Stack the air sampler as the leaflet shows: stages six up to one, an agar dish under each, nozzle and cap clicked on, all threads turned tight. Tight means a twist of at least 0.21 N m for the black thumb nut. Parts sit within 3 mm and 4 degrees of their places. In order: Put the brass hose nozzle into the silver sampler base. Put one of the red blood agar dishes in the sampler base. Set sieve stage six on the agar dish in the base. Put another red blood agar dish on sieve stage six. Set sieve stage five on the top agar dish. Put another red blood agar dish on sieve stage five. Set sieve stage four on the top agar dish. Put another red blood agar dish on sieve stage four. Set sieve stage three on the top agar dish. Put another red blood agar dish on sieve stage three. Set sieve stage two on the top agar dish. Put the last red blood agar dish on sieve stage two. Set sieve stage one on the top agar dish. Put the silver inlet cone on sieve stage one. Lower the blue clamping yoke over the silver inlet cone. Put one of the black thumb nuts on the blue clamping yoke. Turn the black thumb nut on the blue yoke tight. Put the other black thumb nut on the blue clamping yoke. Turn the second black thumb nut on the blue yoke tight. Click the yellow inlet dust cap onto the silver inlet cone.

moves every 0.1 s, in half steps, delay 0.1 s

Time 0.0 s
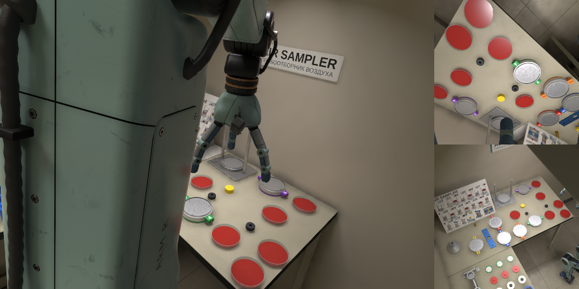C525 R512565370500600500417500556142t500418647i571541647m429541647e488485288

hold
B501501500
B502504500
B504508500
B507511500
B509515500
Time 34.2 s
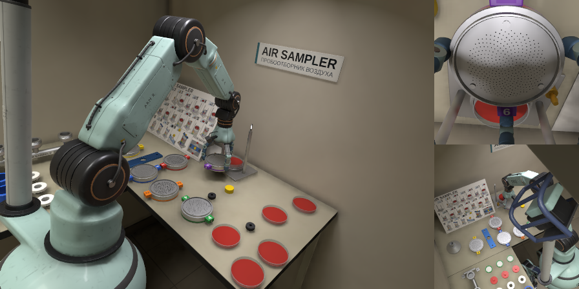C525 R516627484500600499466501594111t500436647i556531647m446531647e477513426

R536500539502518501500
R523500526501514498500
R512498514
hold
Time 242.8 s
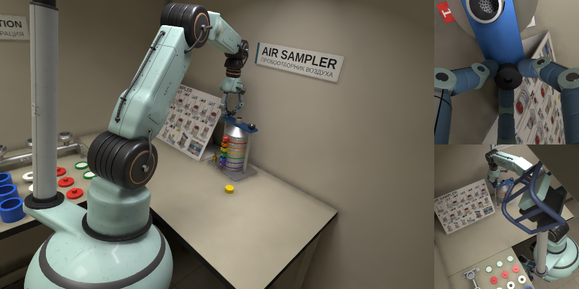C525 R520586511500600500400500509023t500482646i518511646m482510646e478504436

R500504500500586500500
R500502500499606502500
R500502500499610502500
R500502500500610500500
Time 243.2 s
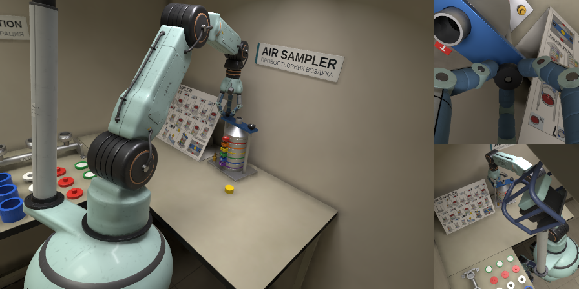C525 R519586511500600500425500566023t500482646i518510646m483510646e478504437

R500502500500608500500
R500502500499610502500
R500502500499610502500
R499502502500608500500
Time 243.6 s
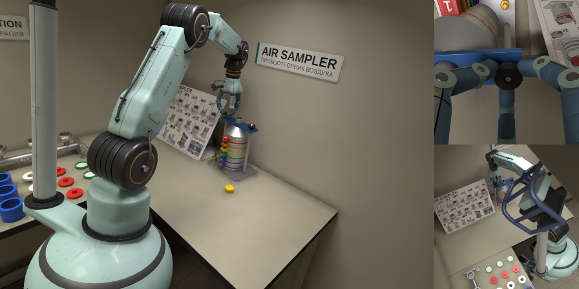C525 R519586511500600500497500600023t500482646i518510646m483510646e478504436

R499502502500610500500
R501502503500610500500
R501502503500608500500
R501502503500608500500
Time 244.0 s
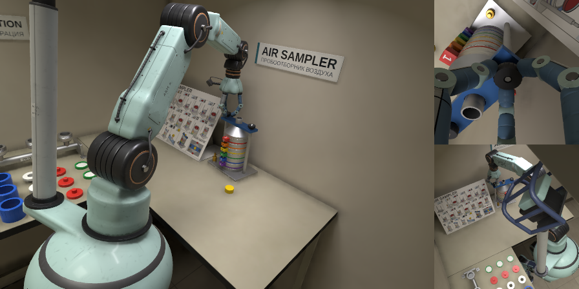C525 R519586511500600500571500571023t500481646i518510646m483510646e478504436

R501502503500610500500
R501502503500610500500
R501502503502610501500
R502502501502610501500
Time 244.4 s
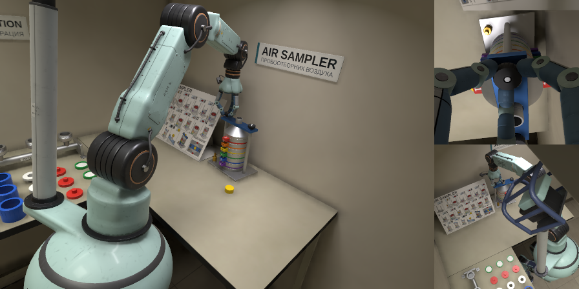C525 R519586511500600500600500496023t500481646i518510646m482509646e478504437

R502502501500602500500
R504502501500564500500
R502502501500522500500
hold
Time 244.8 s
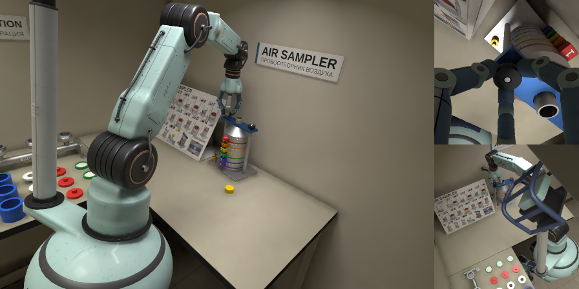C525 R519586511500600500581501441023t500481646i518510646m482509646e478504436

hold
Rt500508496i490494495m510495495
Rt500499500i499500500m501500500
Rt500498500i502501500m498501500
Rt500496500i504502500m497502500
Rt500492500i507504500m494504500
R502502501t500491499m494505500
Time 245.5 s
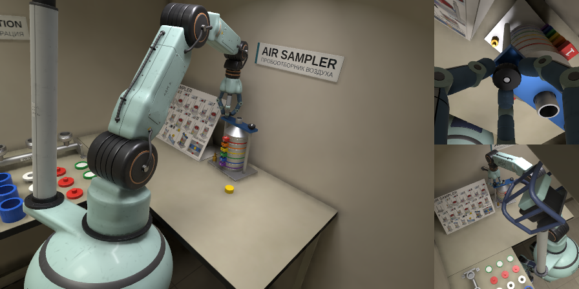C525 R519586511500600500581500441030t500478647i520512646m480511646e478504436

Rt500495500i503502501m496503501
Rm499501500
R500500500500478500500
R500500500500436500500
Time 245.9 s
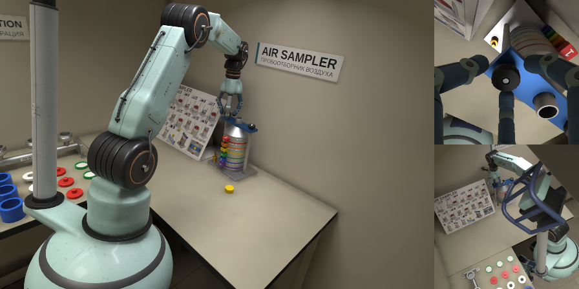C525 R519587511500600500582500443042t500471647i525514647m475514647e478504437

R500498500500408500500
R500498500500398500500
R500500500500396500500
R500500500500398500500
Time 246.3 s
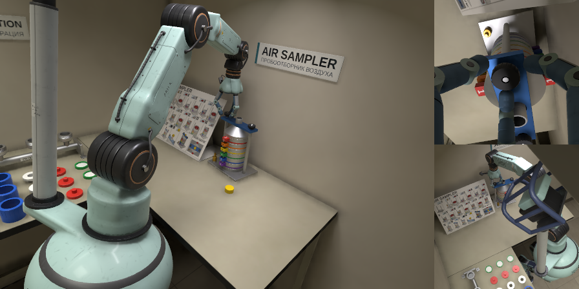C525 R519586511500600500600500507041t500471647i525514647m475514646e479504437

R500500500500398500500
R500500500500396500500
R500500500500398500500
R500500500501398498500
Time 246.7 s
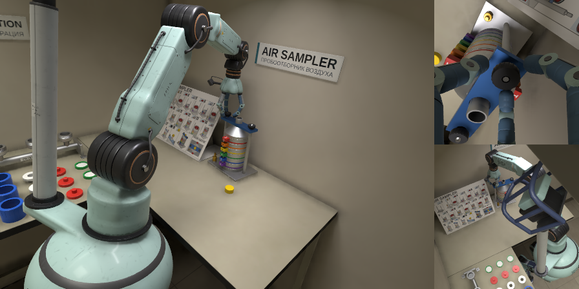C525 R519586511499600500567501575041t500471647i525514647m475514646e479504437

R500500500501398498500
R500498500500398500500
R500498500500398500500
R500500500500398500500
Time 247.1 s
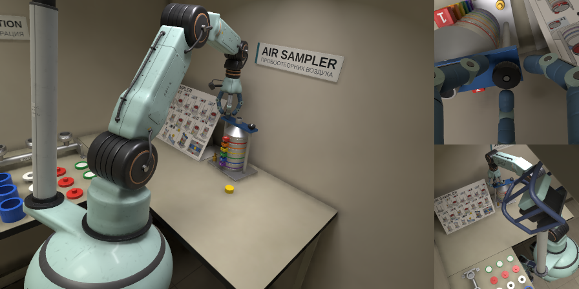C525 R519586511500600500496500600041t500471647i525514647m475514646e478504437

R500500500500398500500
R500500500500398500500
R500500500500400500500
R500500500500398500500
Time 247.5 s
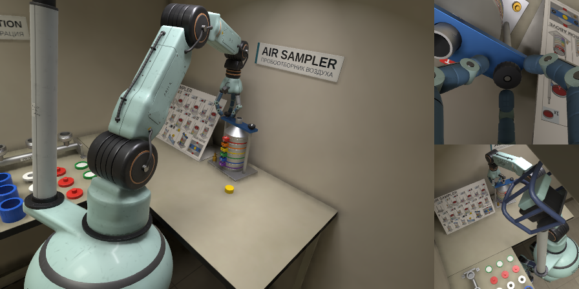C525 R519586511500600500428500569041t500471647i525514647m475514646e479504437

R500500500501396498500
R500498500501396498500
R500498500500396500500
R500500500500398500500
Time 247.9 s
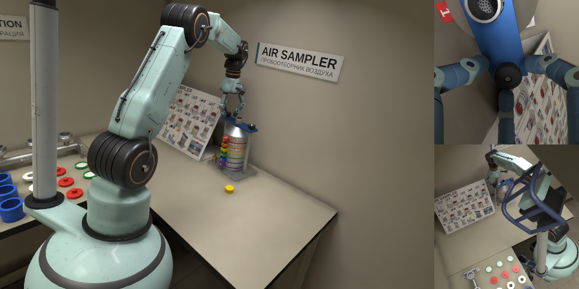C525 R519586511500600500400500498041t500471647i525514647m475514646e478504437

R500500500501398498500
R500500500501398498500
R500500500500420500500
R500500500500460500500
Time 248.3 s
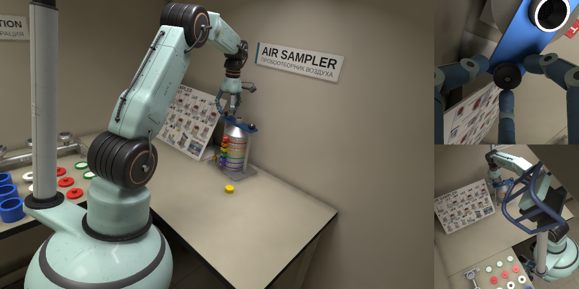C525 R519586511500600500428500431041t500471647i525514647m475514646e478504436

hold
hold
Rt500512500i489494500m510495500
hold
